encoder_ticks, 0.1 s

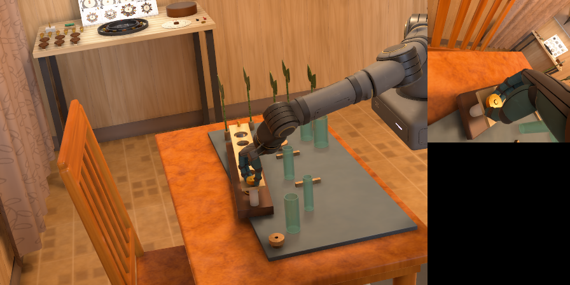R joints -60 87 -74 53 40 69 81, 581 198 112, 1 0 -100, 47 -88 1, 20, tips 13 23 105, 17 56 105, 3 55 105. Torso joints 578. Base. Camera 752 1483 845, -6 -90 -43, -99 12 -11
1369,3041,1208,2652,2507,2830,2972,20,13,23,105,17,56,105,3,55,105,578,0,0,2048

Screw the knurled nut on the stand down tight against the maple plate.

1376,3041,1210,2644,2507,2834,2968,23,13,21,105,17,58,106,3,57,105,578,0,0,2048
